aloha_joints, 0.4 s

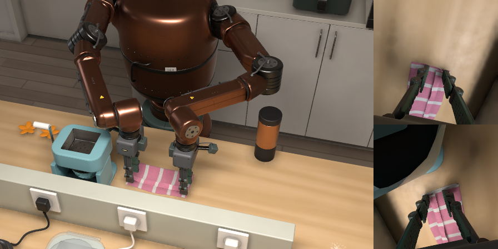R joints 114 15 -114 35 -49 81 -53, 714 66 28, 0 -3 -100, -100 3 0, 36. L joints 90 56 -70 84 94 -92 -44, 719 249 28, -1 0 -100, 100 -3 -1, 36. Torso joints 278. Camera 1772 514 1299, -71 -18 -68, -25 97 1
[1.565, 0.969, -1.217, 1.467, 1.637, -1.604, -0.769, 0.26, 1.985, 0.265, -1.981, 0.610, -0.849, 1.414, -0.927, 0.26, 0.278]

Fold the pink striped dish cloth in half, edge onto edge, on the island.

[1.567, 0.948, -1.219, 1.424, 1.602, -1.577, -0.792, 0.26, 1.976, 0.242, -1.992, 0.545, -0.862, 1.403, -0.955, 0.26, 0.278]
